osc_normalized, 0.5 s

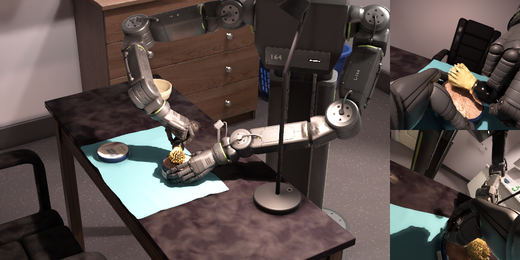R 339 -314 82, -4 -1 -100, -28 96 0, 23, tips 12 21 104, 21 58 105, 5 55 104, -8 36 47, -18 35 43. L 400 -294 36, -27 -81 -52, -95 32 0, 81, tips 13 14 101, 18 -92 103, 4 -91 104, -10 -88 102, -24 -84 87. Camera 1942 194 1104, -83 -24 -51, -27 96 -1

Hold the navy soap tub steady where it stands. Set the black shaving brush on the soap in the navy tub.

[0.003, 0.004, -0.098, 0.000, 0.000, 0.000, 0.79, 0.000, 0.000, 0.000, 0.000, 0.000, 0.000, 0.000, 0.000, 0.000, 0.000, 0.000, 0.000, 0.000, 0.000, 0.000, 0.000, 0.000, 0.000, 0.000, 0.000, 0.000, -0.93, 0.000, 0.000, 0.000, 0.000, 0.000, 0.000, 0.000, 0.000, 0.000, 0.000, 0.000, 0.000, 0.000, 0.000, 0.000]
